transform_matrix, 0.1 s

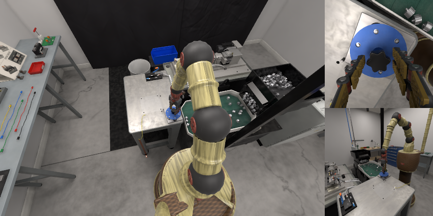R 552 -105 94, 0 0 -100, -92 -40 0, 54. Base. Camera 45 168 1039, 50 -17 -85, -32 -95 0
matrix: 0.403 -0.915 -0.003 0.552 -0.915 -0.403 -0.004 -0.105 0.003 0.004 -1.000 0.094; gripper: 0.054
base: 0.000 0.000 0.000

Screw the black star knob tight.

matrix: 0.771 -0.637 -0.001 0.552 -0.637 -0.771 -0.004 -0.105 0.002 0.004 -1.000 0.094
